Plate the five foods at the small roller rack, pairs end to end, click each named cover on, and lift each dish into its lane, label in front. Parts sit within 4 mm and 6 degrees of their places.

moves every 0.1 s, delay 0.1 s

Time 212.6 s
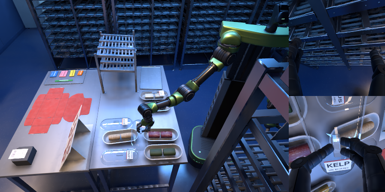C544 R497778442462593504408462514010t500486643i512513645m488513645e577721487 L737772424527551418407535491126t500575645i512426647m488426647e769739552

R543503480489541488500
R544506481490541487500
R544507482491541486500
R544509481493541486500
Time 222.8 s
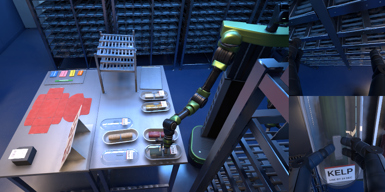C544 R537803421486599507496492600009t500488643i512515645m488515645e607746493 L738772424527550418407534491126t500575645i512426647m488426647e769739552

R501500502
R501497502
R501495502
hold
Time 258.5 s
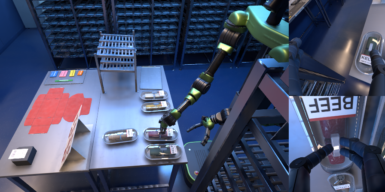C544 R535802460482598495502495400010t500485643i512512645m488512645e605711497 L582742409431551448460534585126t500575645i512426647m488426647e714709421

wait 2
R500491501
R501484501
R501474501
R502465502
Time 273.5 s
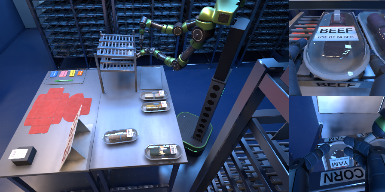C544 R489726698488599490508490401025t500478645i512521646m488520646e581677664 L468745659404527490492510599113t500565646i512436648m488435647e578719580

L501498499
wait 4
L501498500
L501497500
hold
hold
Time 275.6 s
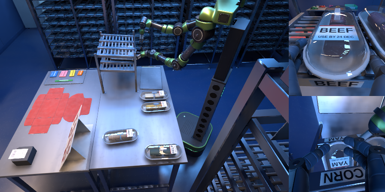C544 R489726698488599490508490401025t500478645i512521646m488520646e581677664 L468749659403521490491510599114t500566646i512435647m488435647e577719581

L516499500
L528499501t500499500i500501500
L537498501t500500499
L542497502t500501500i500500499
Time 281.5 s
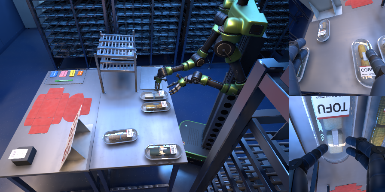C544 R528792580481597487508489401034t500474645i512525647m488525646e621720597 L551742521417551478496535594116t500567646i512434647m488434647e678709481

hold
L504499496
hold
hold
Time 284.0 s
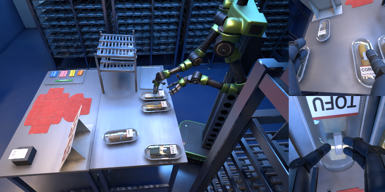C544 R525802580481597488507489401022t500481646i512520647m488519647e614716595 L552742520417551478496535594116t500567646i512434647m488434647e678709482

Rt500506500
Rt500506500
Rt500506500
Rt500506500
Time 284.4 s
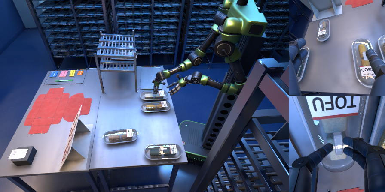C544 R525802580481597488507489401017t500486646i512520647m488520647e614716595 L551742520417551478496535594116t500567646i512434647m488434647e678709482

Rt500506500
Rt500507497i500494498m500495498
Rt500518490i500484494m500485494
Rt500528482i500475490m500475490
Rt500529480i500474488m500474488
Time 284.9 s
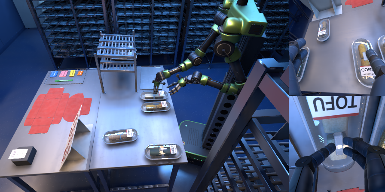C544 R525803580481597488507489401011t500490645i512518646m488518646e614716595 L551742520417551478496535594116t500567646i512434647m488434647e678709482

Ri500475489m500475489 L502499500
R501499499t500528482
R501497499
R501494500t500526484i500477490m500477490
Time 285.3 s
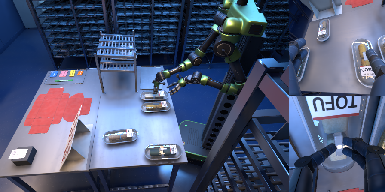C544 R525803580481597487507489401009t500491644i512518646m488518646e614716595 L552742520417551478496535594116t500567646i512434647m488434647e678709482

R501493500t500521489i500481493m500481493
R501493500t500522487i500480492m500480492
Rt500525485i500477490m500477491
R501496501t500528482i500475488m500475489
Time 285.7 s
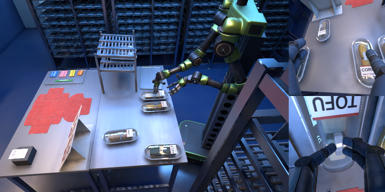C544 R525802579481597487507489401010t500491644i512518646m488518646e615717595 L551742520417551478496535594116t500567646i512434647m488434647e678709482

R501497501
hold
R501496500
hold
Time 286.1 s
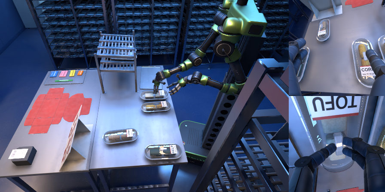C544 R525801580481597487507489401010t500491644i512518646m488518646e615717595 L551742520417551478496535594116t500567646i512434647m488434647e678709482

hold
hold
R501491501
R501482501
R501470500
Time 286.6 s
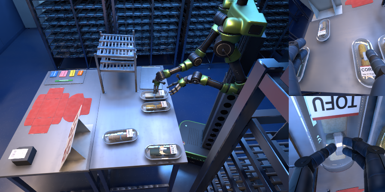C544 R525800580481597487507489401010t500491644i512518646m488518646e615717595 L551742520417551478496535594116t500567646i512434647m488434647e678709482

R502460500
R502454499
R502454499
R502461499501500500500
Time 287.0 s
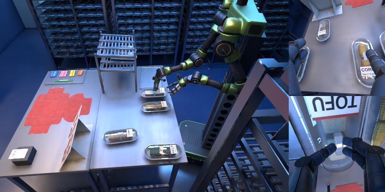C544 R525786579481597487507489401010t500491644i512518646m488518646e619719596 L552742520417551478496535594116t500567646i512434647m488434647e678709482

R501470500
R501481500t500527483i500475488
hold
hold
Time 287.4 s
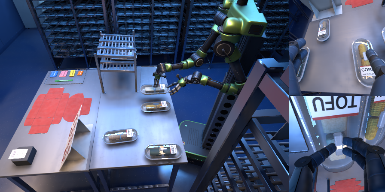C544 R525779579481597488507490401010t500491644i512517646m488518646e619719596 L551742520417551478496535594116t500567646i512434647m488434647e678709482

hold
hold
B502497495
B507486481
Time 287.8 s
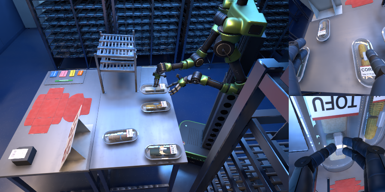C544 R526779581481598489506490401010t500491644i512517646m488518646e619719597 L551742521416551479497534594116t500567646i512434647m488434647e678709482

B512474465
B515468458
B514472463
B508484479
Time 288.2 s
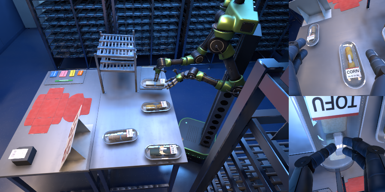C544 R528779609480597490496489401010t500491644i512517646m488517646e623719614 L547742546415551487507535593116t500567646i512434647m488434647e668709492

hold
hold
Rt500527484i500474488m500474488
hold
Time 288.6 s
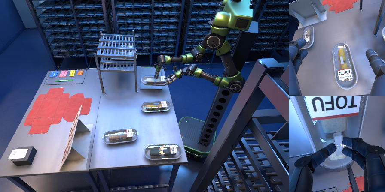C544 R529778609479597491495490401009t500491644i512517646m488517646e624719615 L548742546415551488507534594116t500567646i512434647m488434647e669708495

hold
hold
hold
hold
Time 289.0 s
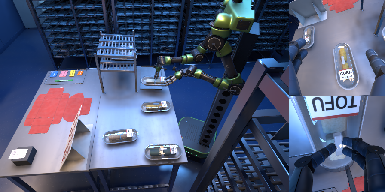C544 R528779611480597490495489401009t500491644i512517646m488517646e623719616 L547742549415551488508535593116t500567646i512434647m488434647e667709494

hold
hold
hold
hold
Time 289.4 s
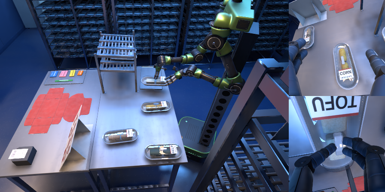C544 R528779609480597491495490401009t500491644i512517646m488517646e623719615 L547742547415551488508534594116t500567646i512434647m488434647e668709494

hold
hold
hold
hold
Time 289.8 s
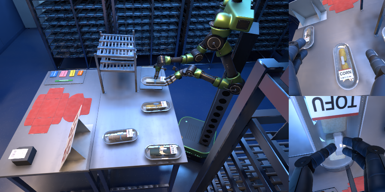C544 R528779610480597491495489401009t500491644i512517646m488517646e623719615 L547742548415551488508535593116t500567646i512434647m488434647e668709494

hold
R503491502500499500500
R503483506
R504472511499498500500
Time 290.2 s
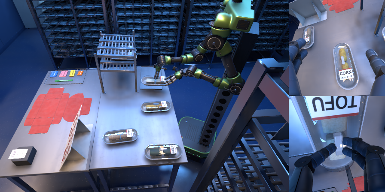C544 R528777610480597491496490401009t500491644i512517646m488517646e624719616 L547742548415551488508535594116t500567646i512434647m488434647e668709494

R504462516499497500500
R502450521499495500500
R498441525499494500500t500526485 L502499501
R494435527498494500500 L501499508501499501500
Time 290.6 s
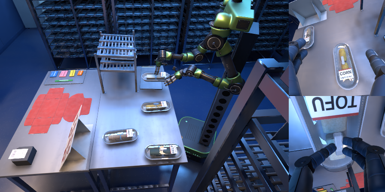C544 R528761617480597488501488401010t500491644i512517646m488517646e624720618 L547742548415551488507535594116t500567646i512434647m488434647e668709494

R492433527498494500500 L499500518502499502500
R490432527498494500500 L496501534503498503500
R486434525499494500500 L494501547505497504500
R476446519499496499500 L493500558506496505500
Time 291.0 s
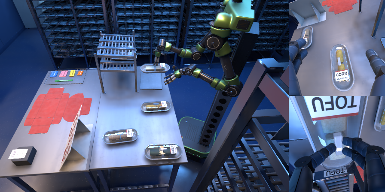C544 R525742625481597485507486401009t500491644i512517646m488517646e617716621 L545742556414549488505532595116t500567646i512434647m488434647e656713488

R464461512499497498500 L494500565507496506500
R453476504500499497500 L494500568507496506500
R446487499500499497500 L494500569507496506500
R445493497500500497500 L494500568507496506500
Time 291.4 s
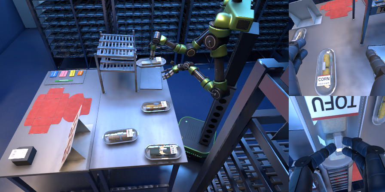C544 R511733628485598484509485401009t500491644i512517646m488517646e602706622 L542743578411544487498525597116t500567646i512434647m488434647e635722493

R446496496500500497500 L494500568507496505500
R453498496 L494501568508496505500
R460499496 L493501568508496505500
R470500497500500500500 L492501568507497506500
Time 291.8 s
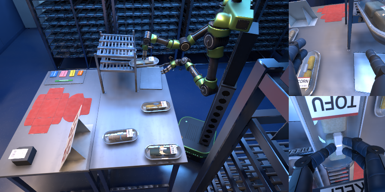C544 R494733626488598484508485401010t500491644i512517646m488517646e588690621 L540743600409540485492517598116t500567646i512434647m488434647e623728510

R478500498 L491500567506497505500
R487499498 L488500563505498504500
L485499558504498503500
L484499545
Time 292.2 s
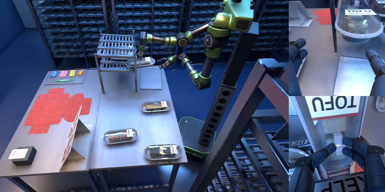C544 R488734626488598484508485401010t500491644i512517646m488517646e583682621 L535744621408536484488511599116t500567646i512434647m488434647e616728530

L487498533
R502498500 L492499518
L497499508
hold
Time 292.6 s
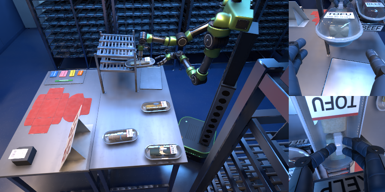C544 R488734626488598484508485401010t500491644i512517646m488517646e583682621 L532744629408535484487510599116t500567646i512434647m488434647e613727538

hold
hold
hold
R501498501 L495500499
L487500498
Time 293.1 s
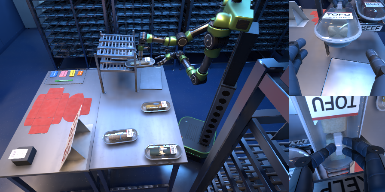C544 R488734626488598484508485401010t500491644i512517646m488517646e583682621 L531744629408535485487510599116t500567646i512434647m488434647e613727539

R501498501 L477500496
R501498500499500500500 L470500495
L467500495
R502498500 L467501496
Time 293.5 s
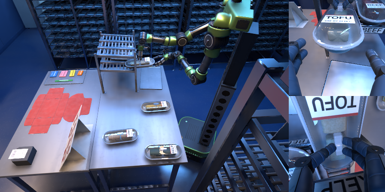C544 R487734626488598484508485402010t500491644i512517646m488517646e583682621 L524744628408536484487510599116t500567646i512434647m488434647e611727540

L472501497
L478500497
L487500498
L494499499
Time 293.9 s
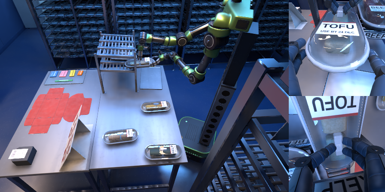C544 R487734626488598483508484402010t500491644i512517646m488517646e583682621 L514744627408536485487510599116t500567646i512434647m488434647e609726542

hold
Rt500525486i500474487m500474487
hold
hold
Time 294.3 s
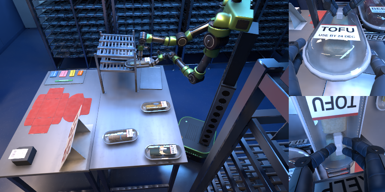C544 R487734626488598483508484402010t500490645i512517646m488517646e583682621 L513745627408536485487510599116t500567646i512434647m488434647e608726542

hold
hold
R503497499
hold
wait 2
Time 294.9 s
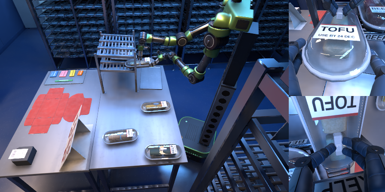C544 R488734626488598483508484402010t500490645i512517646m488517646e583682621 L513745627408536485487510599116t500567646i512434647m488434647e608726542

R502498500t500524487i500476488m500476488 L501497500i500501500
R502500500t500516493i500483493m500483493 L501495500501500500500t500496501i500504501m500503501
R502499500t500506498i500494498m500494498
R502498500t500499500i500501500m500501500 Lt500496501
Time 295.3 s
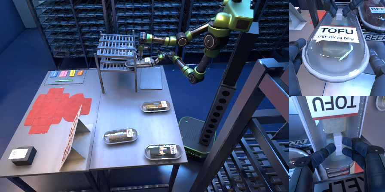C544 R488734626488598483509484402010t500490645i512517646m488517646e583682621 L513744627408536485487509599114t500566646i512435647m488435647e608726542

R502497500t500498500i500502500m500502500
R502496500t500497500i500503500m500503500
R502495500t500496500i500503500m500504500
R502493500t500491500i500504500m500505500 L500498500
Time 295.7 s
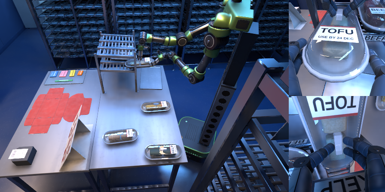C544 R488733626488598483508484402019t500486645i512521647m488521646e583682621 L513744627408536485487509599114t500566646i512436647m488435647e608726542

R504487501i500502500m500502500 L495498499500500501500
R506480505i500499500m500499500 L488499499
R507480522 L479500498500500502500
R507484541501500500500t500499500 L470502497500500503500
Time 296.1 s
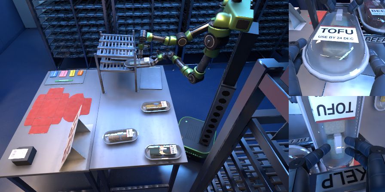C544 R489728628488598483509484402026t500479645i512522647m488522646e583683622 L510744627408535485487509599114t500566646i512436647m488435647e607726543

R506490559 L463502497500500504500
R506494567 L458503497499500504500
R505496569 L456503497499500504500
R505496566501500500500 L455501496500500504500
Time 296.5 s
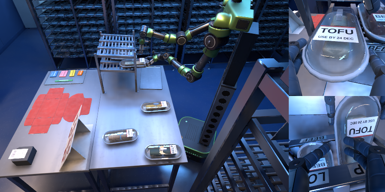C544 R490726648488598484509485402026t500478645i512521646m488521646e584683631 L496745626406531484487509599114t500566646i512436647m488435647e602724547

R505497554 L457500496500500503500
R504497539 L460499495500501502500
R503498522 L465498496500501502500
L469498496
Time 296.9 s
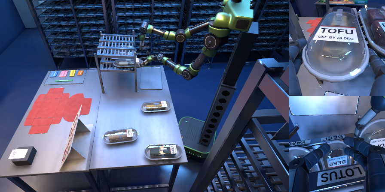C544 R491726663488598484508485401026t500478645i512521646m488521646e584682639 L482745625405528485487509599114t500566646i512436647m488435647e595721551

R502499503 L471498496
L472498497500500501500
L477499497500500501500
L481498498
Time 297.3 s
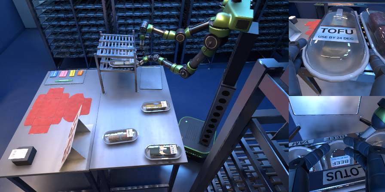C544 R491726664488598485508486401026t500478645i512521646m488521646e584681639 L473745624405527485487509599114t500566646i512436647m488435647e589719554

hold
L495497499
hold
hold
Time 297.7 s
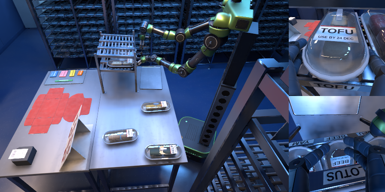C544 R491726664488598485508486401026t500478645i512521646m488521646e584681639 L470745624405527485487509599114t500566646i512436647m488435647e587718554

hold
R502499499
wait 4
L503500500500499501500
L504503501
L504504501500499502500
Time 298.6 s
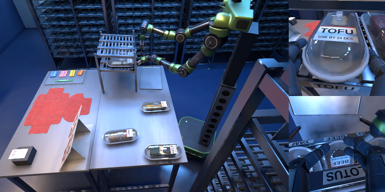C544 R491726664488598485508486401026t500478645i512521646m488521646e584682639 L470746624405526484486508599114t500566646i512436647m488435647e587718555

L503505500500500503500
L502505499500500503500
L502505499500500503500
L502505500500500503500
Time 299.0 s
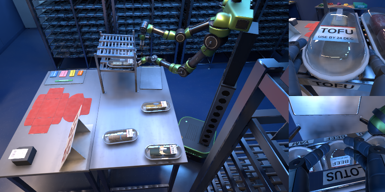C544 R491726664488598485508486401026t500478645i512521646m488521646e584682639 L470748624404524484486508599114t500566646i512436647m488435647e587717555

L502504500i500501500
L502502500499500502500t500499500m500501500
Lt500501500i500499500m500499500
L508500500t500501500i500500501
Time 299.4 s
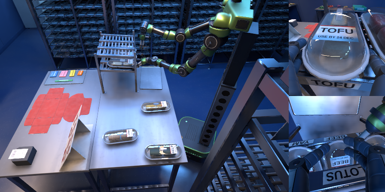C544 R491726664488598485508486401026t500478645i512521646m488521646e584681639 L470749624404521484485508599113t500566646i512435647m488435647e587717556

L516500500i500500501
L528499501i500501500m500501500
L537498501i500500499m500501500
L542497502i500499499
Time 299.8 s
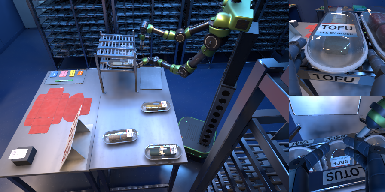C544 R491726664488598485508486401026t500478645i512521646m488521646e584681639 L476749625404521484485508599115t500567646i512435647m488434647e591720553

L543497502t500501500m500499500
L537498502
L528499501
L517499501
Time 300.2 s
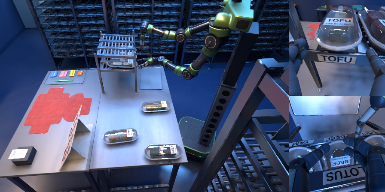C544 R491725664488598485508486401026t500478645i512521646m488521646e584681639 L489749626404521484486508599116t500567646i512434647m488434647e598723549

hold
hold
hold
hold
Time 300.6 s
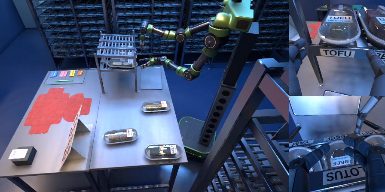C544 R491726664488598485508486401026t500478645i512521646m488521646e584681639 L491749626404521484485508599117t500568646i512434647m488434647e599723549

R507506496500502501500t500496500i500504500m500504501 L507498492500500499500
R512514493501505501500 L513497483499501498500
R521527488501510501500 L522496470498502496500
R527536483501514501500 L529495459496502495500
